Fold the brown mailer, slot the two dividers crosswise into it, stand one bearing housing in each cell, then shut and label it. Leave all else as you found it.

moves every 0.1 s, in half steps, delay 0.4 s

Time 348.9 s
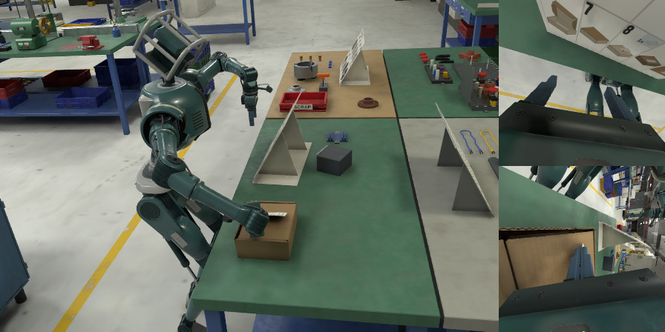C527 R483721588495547588493412546000e424660564 L488705759500600500487500401090e452651826

R500500500500500500522
hold
hold
hold
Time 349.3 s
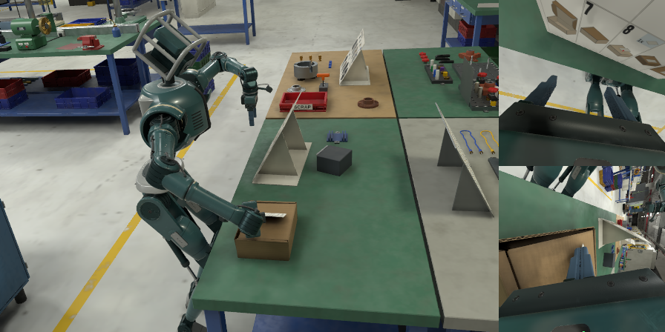C527 R482721588499547588495412547000e420660563 L488705759500600500487500401090e452651826

hold
hold
R498496495
R498482462
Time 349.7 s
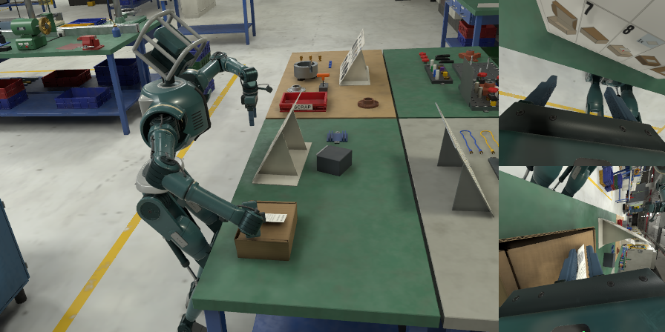C527 R482721588499547588495412547022e420660563 L488705759500600500487500401090e452651826

R499468436
R498476453
hold
R500498500
